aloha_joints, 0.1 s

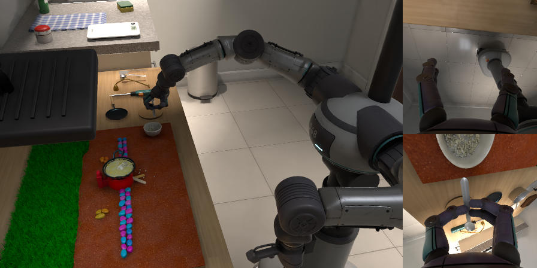R joints 119 27 27 55 -60 -53 10, 503 -332 52, 37 -27 -89, 93 13 35, 0, tips 0 -7 84, 8 4 85, -8 3 85. L joints 143 55 37 82 118 89 -76, 348 342 106, 0 0 -100, 0 -100 0, 83, tips 0 50 96, 8 -49 97, -8 -49 97. Torso joints 200. Camera 551 658 646, -17 -80 -58, -98 20 0
[2.497, 0.959, 0.646, 1.437, 2.056, 1.546, -1.334, 1.00, 0.000, 0.050, 0.096, 0.008, -0.049, 0.097, -0.008, -0.049, 0.097, 2.085, 0.478, 0.473, 0.953, -1.052, -0.925, 0.166, 0.00, 0.000, -0.007, 0.084, 0.008, 0.004, 0.085, -0.008, 0.003, 0.085, 0.200]

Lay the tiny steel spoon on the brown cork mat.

[2.497, 0.959, 0.646, 1.437, 2.056, 1.546, -1.334, 1.00, 0.000, 0.050, 0.096, 0.008, -0.049, 0.097, -0.008, -0.049, 0.097, 1.984, 0.507, 0.473, 0.767, -0.949, -0.946, 0.309, 0.00, 0.000, -0.006, 0.083, 0.008, 0.004, 0.084, -0.008, 0.002, 0.085, 0.200]
